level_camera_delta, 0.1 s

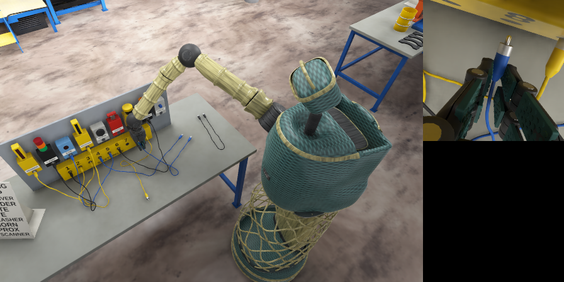R -428 1359 1109, -2 100 2, 81 0 58, 13. Base. Camera 1433, 1 76 65, 100 -1 0

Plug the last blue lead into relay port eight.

R499500501500499500487 B500500500
